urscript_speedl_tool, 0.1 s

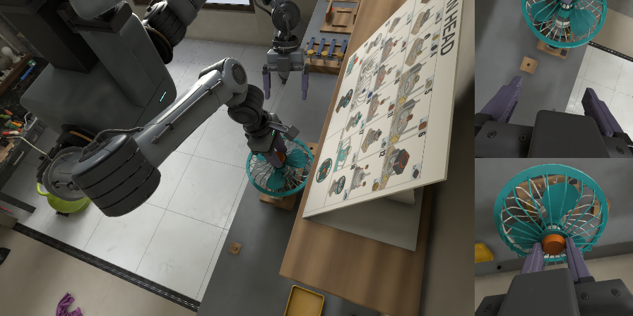R -36 713 408, 24 97 -9, 36 0 93, 35. L -1 693 596, -9 87 -49, -98 0 19, 94. Base. Camera 907, -18 85 49, 98 20 0

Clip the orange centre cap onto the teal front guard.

speedl(in_tool([0.000, 0.000, 0.000, 0.00, 0.00, 0.00]), a=5) # right
rq_move(122) # right
speedl(in_tool([0.000, 0.000, 0.000, 0.00, 0.00, 0.00]), a=5) # left
rq_move(0) # left
set_base([0.000, 0.000, 0.00])
